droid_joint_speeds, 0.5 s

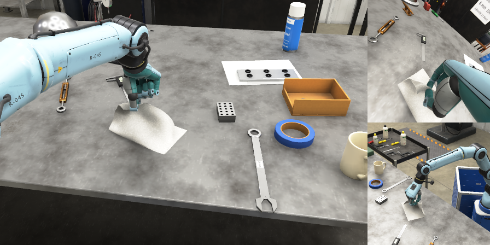R joints 60 29 -2 73 9 55 -21, 673 -644 974, -13 12 -98, 72 -67 -17, 0, tips 19 45 128, 23 61 129, 8 53 75, -12 52 67, -26 50 61. Camera -60 -275 1500, 66 -48 -58, -59 -81 0

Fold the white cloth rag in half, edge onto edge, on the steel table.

[-0.07, 0.08, 0.02, -0.05, -0.09, 0.02, 0.16, 1.00, 0.000, 0.000, 0.000, 0.000, 0.000, 0.000, 0.000, 0.000, 0.000, 0.000, 0.000, 0.000, 0.000, 0.000, 0.000]
